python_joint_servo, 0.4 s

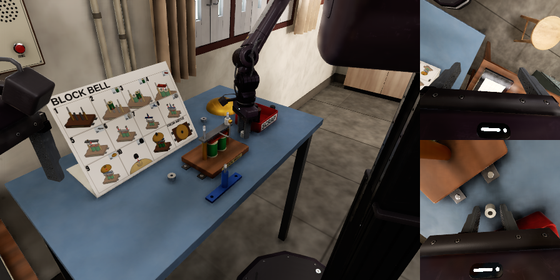R joints 62 58 -119 100 -39 -22 -94, 314 -293 838, -1 0 -100, 63 -78 -1, 37. L joints -32 124 12 100 -60 24 120, 450 441 1158, 0 0 -100, 0 100 0, 110. Torso joints 920. Base. Camera 180 572 1382, 25 -79 -56, -96 -29 0
right.servo_j([1.089, 1.017, -2.082, 1.739, -0.674, -0.377, -1.645])
right.gripper.move(0.037)
left.servo_j([-0.555, 2.173, 0.203, 1.743, -1.051, 0.422, 2.089])
left.gripper.move(0.110)
torso.move(0.920)
base.move(0.000, 0.000, 0.000)

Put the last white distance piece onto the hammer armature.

right.servo_j([1.086, 1.020, -2.083, 1.742, -0.663, -0.381, -1.651])
right.gripper.move(0.010)
left.servo_j([-0.557, 2.173, 0.204, 1.742, -1.050, 0.423, 2.090])
